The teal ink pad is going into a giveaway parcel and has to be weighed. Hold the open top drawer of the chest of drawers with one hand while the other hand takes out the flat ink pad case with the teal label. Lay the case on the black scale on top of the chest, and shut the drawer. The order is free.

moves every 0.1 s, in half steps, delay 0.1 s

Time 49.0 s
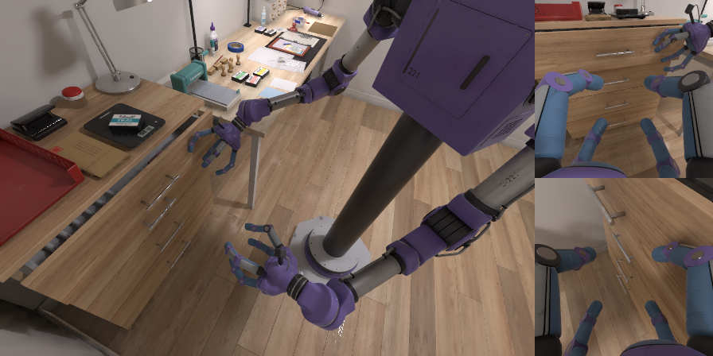C551 R455680418437556447484557580117t500432678i569500679m500568679r431500679 L497667324426521564535431563090t500555679i554500679m500446679r446500679

R485496507
R487498505
hold
hold
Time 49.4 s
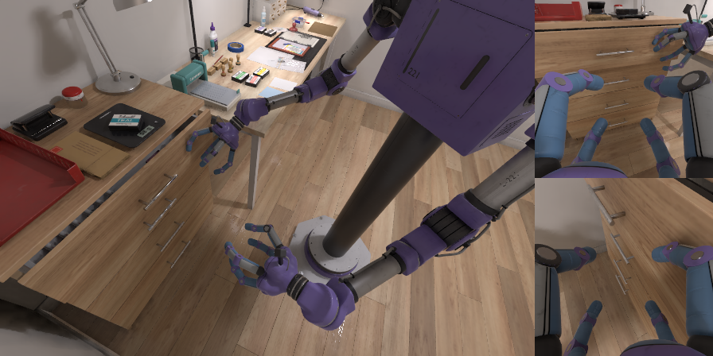C551 R453680418436556447484557580117t500432678i568500679m500568679r431500679 L497667324426521564535431563090t500555679i554500679m500446679r446500679

hold
R494498503i515504499
R493498503
R491498504
R489496504
R487496505
R485498505
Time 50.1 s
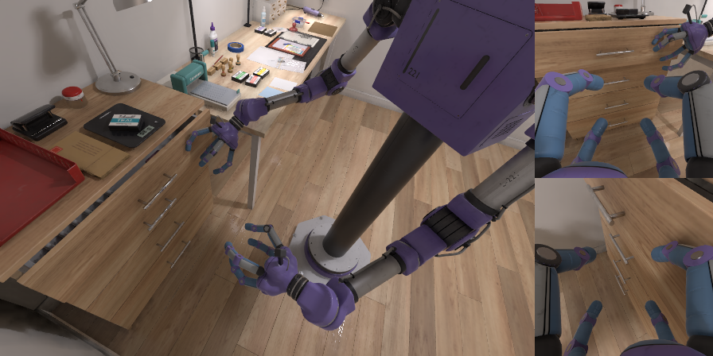C551 R452680419436556447484557580117t500432678i568500679m500568679r431500679 L497667324426521564535431563090t500555679i554500679m500446679r446500679

R485498505i516505499
R485498505
R487498505
R485496505i516506499
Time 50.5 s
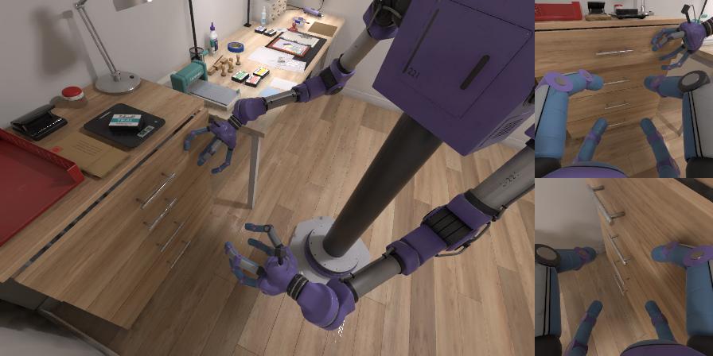C551 R450680419436556447484557580117t500432678i568500679m500568679r431500679 L497667324426521564535431563090t500555679i554500679m500446679r446500679

R485496505
R485496505
R485498505
R485498505
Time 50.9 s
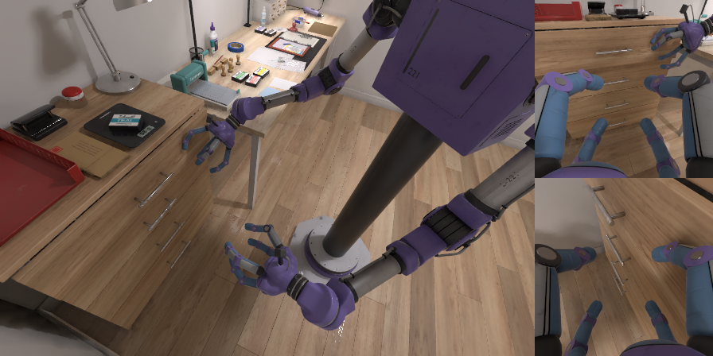C551 R449680420436556447484557580117t500432678i568500679m500568679r431500679 L497667324426521564535431563090t500555679i554500679m500446679r446500679

R485498507
R485496507
R485496505
R485498505
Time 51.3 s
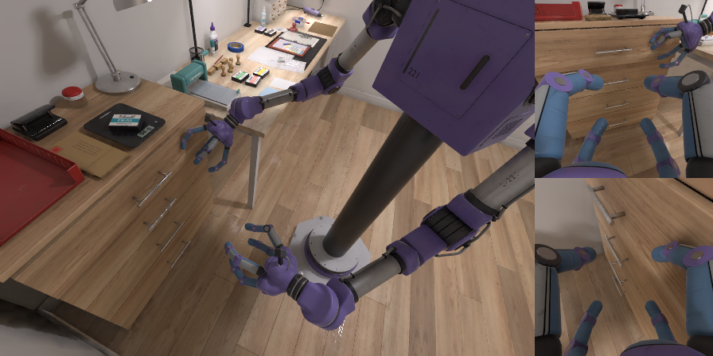C551 R447680421436556447484557580117t500432678i568500679m500568679r431500679 L497667324426521564535431563090t500555679i554500679m500446679r446500679

R487498505
R487498505i515505499
R487498505
R489498504
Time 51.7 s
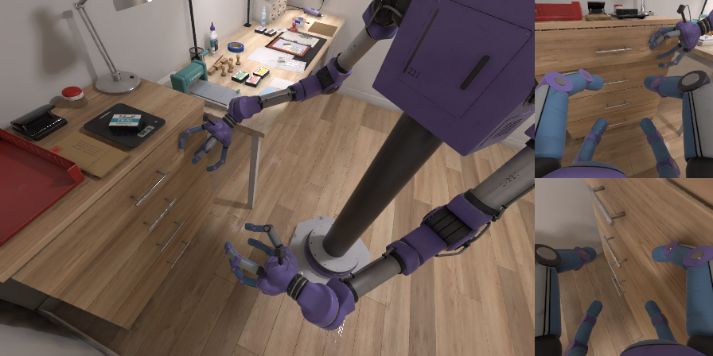C551 R445680422436556447484558580117t500432678i569500679m500568679r431500679 L497667324426521564535431563090t500555679i554500679m500446679r446500679

R491498504
R491498504
R489498504i515504499
R489496504
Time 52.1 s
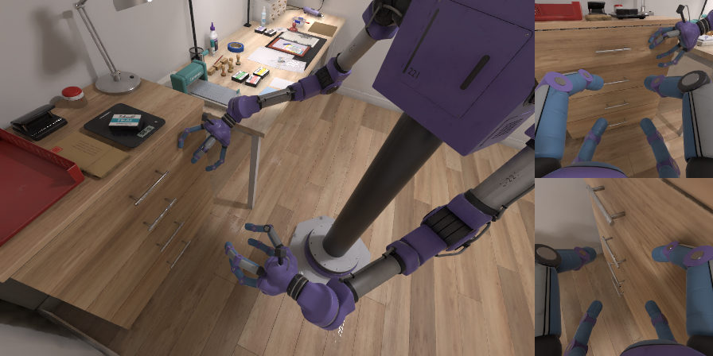C551 R444680422436556447484557580117t500432678i569500679m500568679r431500679 L497667324426521564535431563090t500555679i554500679m500446679r446500679

R489496504
hold
R490496502
R490496502
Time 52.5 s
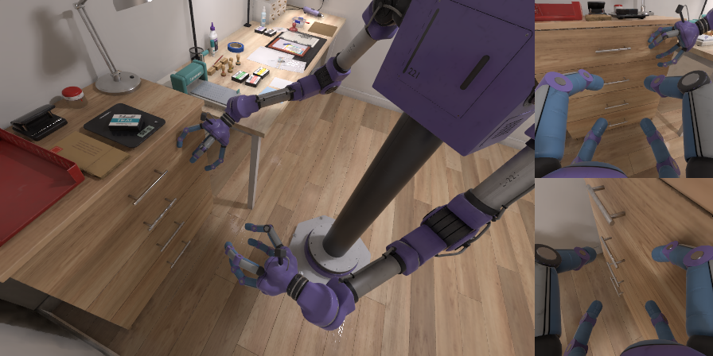C551 R443680423436556447484557580117t500432678i569500679m500568679r431500679 L497667324426521564535431563090t500555679i554500679m500446679r446500679

R489498504
R489498504
R489498504
Ri514505499
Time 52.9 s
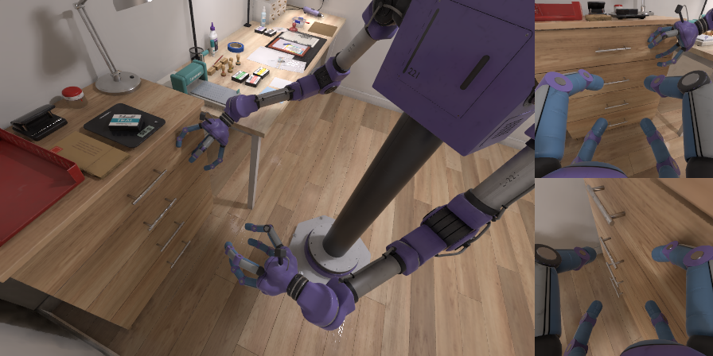C551 R442680423436556447484558580117t500432678i569500679m500568679r431500679 L497667324426521564535431563090t500555679i554500679m500446679r446500679

R489498504
hold
R488498502i516506499
R486498503
R487498505i518507499
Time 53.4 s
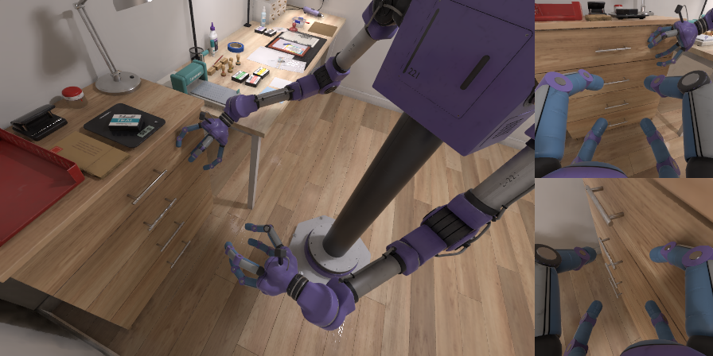C551 R442680423436555447483557580117t500432678i566499679m500568679r431500679 L497667324426521564535431563090t500555679i554500679m500446679r446500679

R487498505i520507499 L498500500
R484498503i521508499
R484498503i522509499
R500500498500500498500i524510499
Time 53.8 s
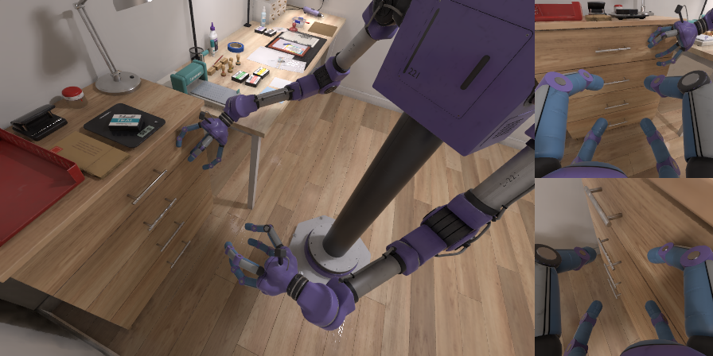C551 R441680424435555447483557580117t500432678i563497679m500568679r431500679 L497667324426521564535431563090t500555679i554500679m500446679r446500679

R500500498499500496500i526510498
Ri524509498
hold
hold
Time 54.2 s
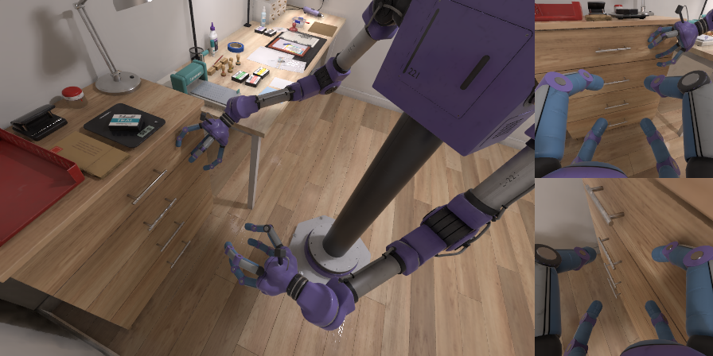C551 R442680423435555448483556581117t500432678i569500679m500568679r431500679 L497667324426521564535431563090t500555679i554500679m500446679r446500679

hold
R500494498495500493500t500490501i531507496m500510501r491500500 Lt500509500i509500500m500491500r491500500
R509494494t500478500i546507492m500522500r479500500 Lt500521500i521500500m500479500r479500500
R519492490t500468500i560506486m500532500r469500500 Lt500531500i532500500m500468500r468500500
R526490487t500469499i564505480m500532499r468500499 Lt500534500i537500500m500463500r463500500
R530488486t500481500i557504479 Lt500535499i535500499m500465499r465500499
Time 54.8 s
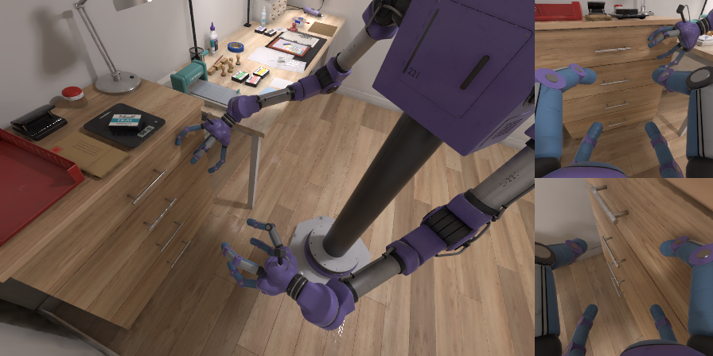C551 R445680422436556447484558580159t500410679i587502679m500589680r411500680 L497667324426521564535431563129t500575679i573500680m500427680r427500680

R534486483t500492500 Lt500523499i524500499m500476499r476500499
R537486481t500498500i536504481 Lt500511499
R541488480i522503486 Lt500503500
R545492479i507501496
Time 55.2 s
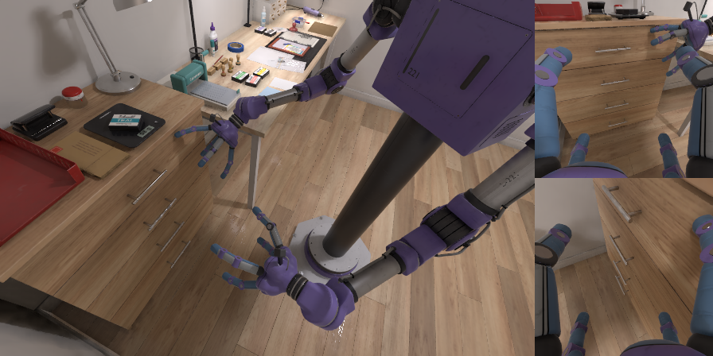C551 R453678418436556447484558580196t500391679i632504667m500610679r390500678 L497667324426521564535431563195t500609679i609500679m500391679r391500679

R549492479i479497513 Lt500500501
R547492479i472495517 Lt500499500
R543494480i474496514
R539494480
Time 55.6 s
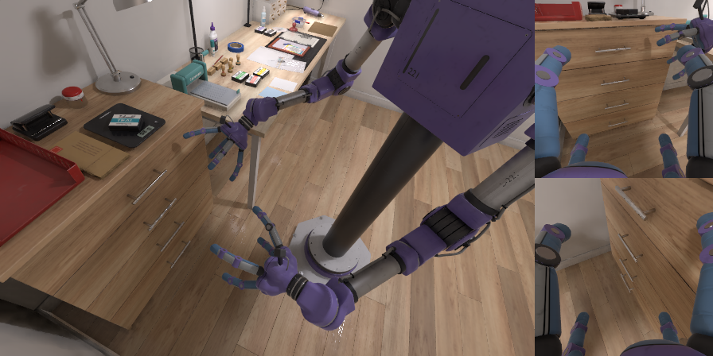C551 R463676414436556447485558580196t500390679i624502672m500610679r390500678 L497667324426521564535431563195t500610679i610500679m500390679r390500679

R537494483
R534494483i497500501
R532496486
R526496489
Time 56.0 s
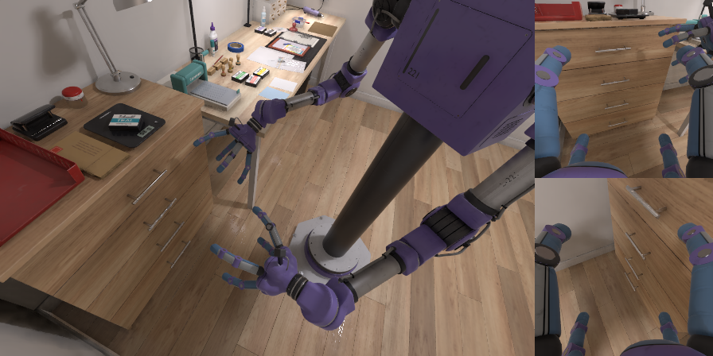C551 R471674410436556447485558580196t500390679i611500679m500610679r390500678 L497667324426521564535431563195t500610679i610500679m500390679r390500679

R522496490
R519496490
R517496493
R513498495
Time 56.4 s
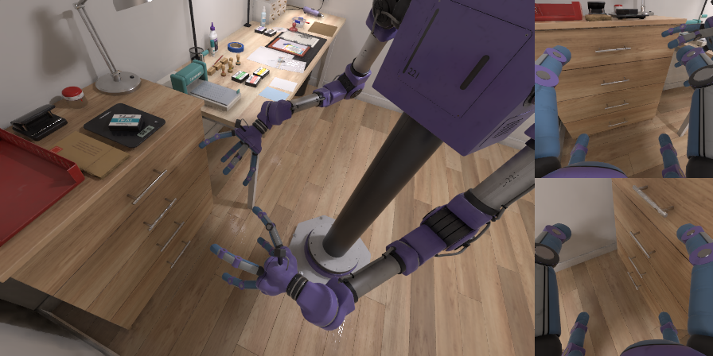C551 R476674408436556447485559580196t500390679i610500679m500610679r390500678 L497667324426521564535431563195t500610679i610500679m500390679r390500679

R509500496
R506500497
R506500497
hold
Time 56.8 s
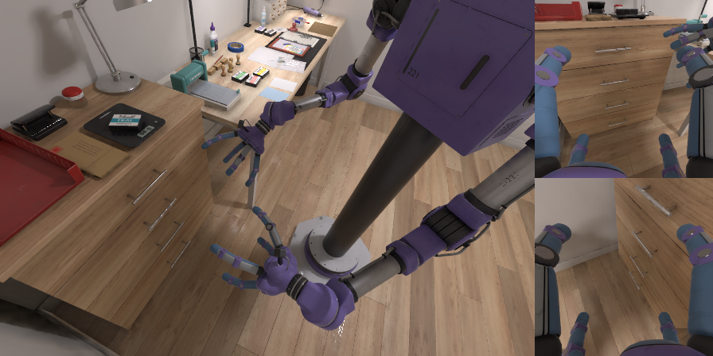C551 R478673407437556447485559580196t500390679i610500679m500610679r390500678 L497667324426521564535431563195t500610679i610500679m500390679r390500679

hold
hold
hold
hold
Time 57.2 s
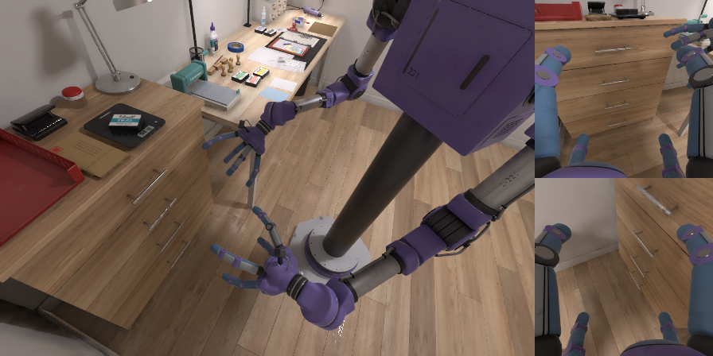C551 R479673407437556447485559580196t500390679i610500679m500610679r390500678 L497667324426521564535431563195t500610679i610500679m500390679r390500679

hold
hold
hold
hold
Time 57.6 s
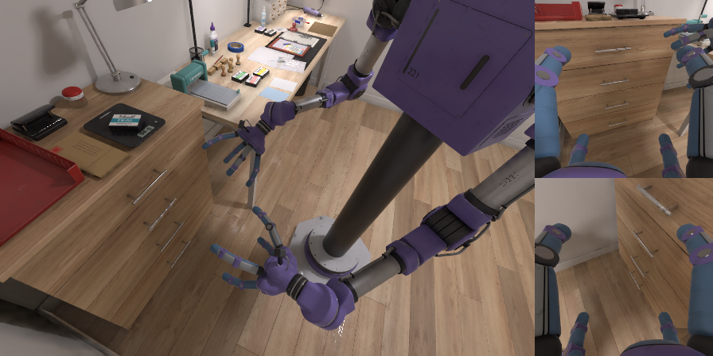C551 R479673407437556447485559580196t500390679i610500679m500610679r390500678 L497667324426521564535431563195t500610679i610500679m500390679r390500679

hold
hold
hold
hold
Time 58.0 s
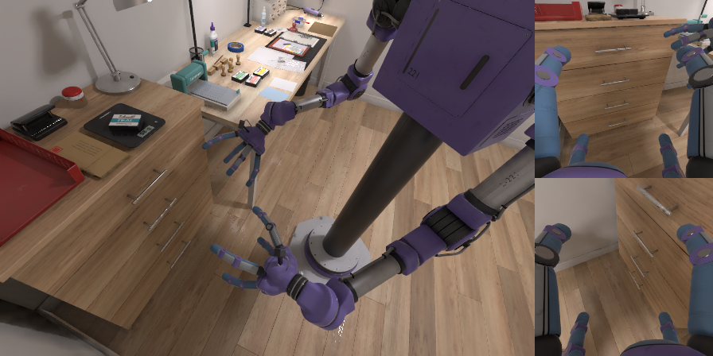C551 R479673407437556447485559580196t500390679i610500679m500610679r390500678 L497667324426521564535431563195t500610679i610500679m500390679r390500679

done
